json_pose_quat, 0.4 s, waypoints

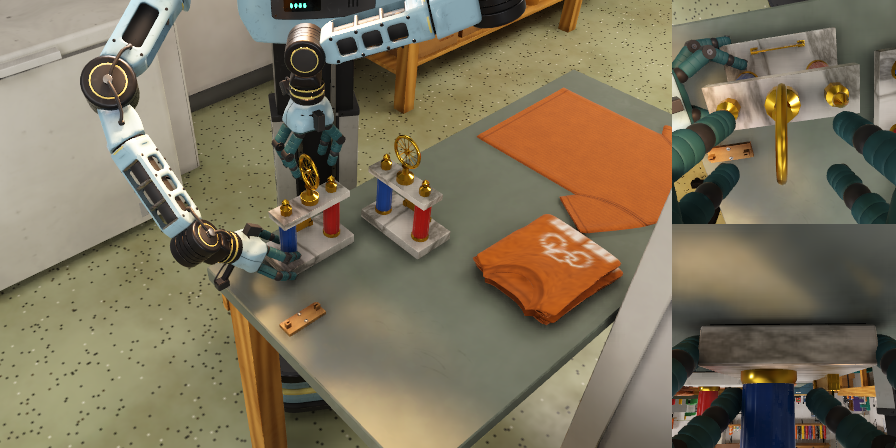R 352 -124 31, -41 67 -62, -85 -52 0, 90, tips 19 -50 131, 19 56 130, -19 22 130, -19 -33 132. L 324 -57 237, 0 0 -100, -37 93 0, 56, tips 19 36 131, 19 -36 131, -19 -37 131, -19 36 131. Base. Camera 1320 -154 985, -73 11 -67, 15 99 0
{"right": {"position": [0.352, -0.124, 0.031], "rotation": [0.213, -0.785, 0.439, 0.383], "gripper": 0.090, "thumb": [0.019, -0.050, 0.131], "index": [0.019, 0.056, 0.130], "middle": [-0.019, 0.022, 0.130], "ring": [-0.019, -0.033, 0.132]}, "left": {"position": [0.324, -0.057, 0.237], "rotation": [0.000, 0.190, -0.982, 0.000], "gripper": 0.056, "thumb": [0.019, 0.036, 0.131], "index": [0.019, -0.036, 0.131], "middle": [-0.019, -0.037, 0.131], "ring": [-0.019, 0.036, 0.131]}, "base": [0.000, 0.000, 0.000]}

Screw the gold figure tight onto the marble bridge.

{"right": {"position": [0.351, -0.125, 0.030], "rotation": [0.214, -0.784, 0.440, 0.382], "gripper": 0.075, "thumb": [0.019, -0.045, 0.132], "index": [0.018, 0.042, 0.132], "middle": [-0.019, 0.044, 0.132], "ring": [-0.019, -0.044, 0.132]}, "left": {"position": [0.324, -0.059, 0.237], "rotation": [0.001, 0.239, -0.971, -0.001], "gripper": 0.058, "index": [0.019, -0.037, 0.131], "middle": [-0.019, -0.038, 0.131]}}
